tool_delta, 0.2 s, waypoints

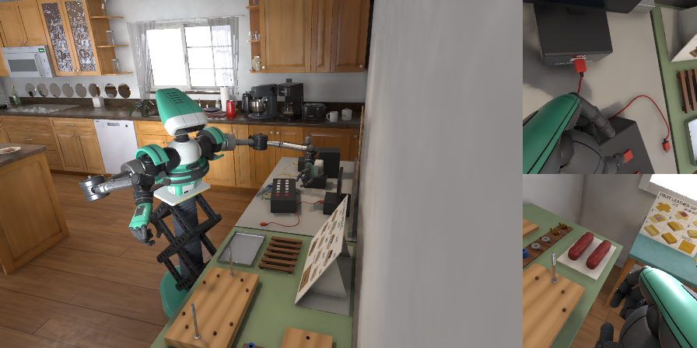R -379 626 937, 33 94 -7, -22 0 -98, 11, tips 17 28 106, 17 66 108, 6 44 74, -10 40 66, -22 40 59. L 190 750 1667, -77 37 -51, -59 -73 36, 12, tips 15 -28 125, 15 -66 125, 6 -43 74, -10 -40 66, -22 -39 59. Base. Camera 899, -1 38 92, 100 3 0

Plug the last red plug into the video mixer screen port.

R500500500500500500499t500500500i500500500m500500500r500500500l500500499 L501509513494478525500t500500500i500500500m500500500r500500500l500500499 B500500500
